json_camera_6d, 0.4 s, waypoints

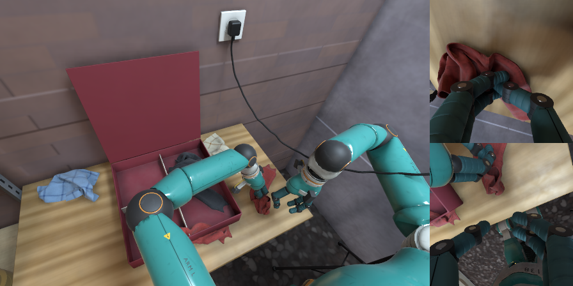R 212 189 633, -22 69 69, 97 15 16, 30, tips 0 -24 145, 12 23 147, -12 23 147. L 161 181 774, 33 61 72, -49 -54 68, 0, tips 0 -3 141, 12 2 143, -12 1 143. Base. Camera 1447, 8 -65 -75
{"right": {"position": [0.212, 0.189, 0.633], "rotation": [-0.007, -0.712, 0.702, 0.975, 0.153, 0.164], "gripper": 0.030, "thumb": [0.000, -0.024, 0.145], "index": [0.012, 0.023, 0.147], "middle": [-0.012, 0.023, 0.147]}, "left": {"position": [0.161, 0.181, 0.774], "rotation": [-0.806, 0.578, -0.127, -0.494, -0.538, 0.683], "gripper": 0.000, "thumb": [0.000, -0.003, 0.141], "index": [0.012, 0.002, 0.143], "middle": [-0.012, 0.001, 0.143]}, "base": [0.000, 0.000, 0.000]}

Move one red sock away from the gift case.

{"right": {"position": [0.213, 0.184, 0.640], "rotation": [0.257, -0.636, 0.728, 0.934, 0.357, -0.018], "gripper": 0.030, "thumb": [0.000, -0.024, 0.145], "index": [0.012, 0.023, 0.147], "middle": [-0.012, 0.023, 0.147]}, "left": {"position": [0.161, 0.177, 0.769], "rotation": [-0.805, 0.579, -0.126, -0.494, -0.538, 0.683], "gripper": 0.000, "thumb": [0.000, -0.024, 0.125], "index": [0.012, 0.020, 0.132], "middle": [-0.012, 0.018, 0.133]}, "base": [0.000, 0.000, 0.000]}
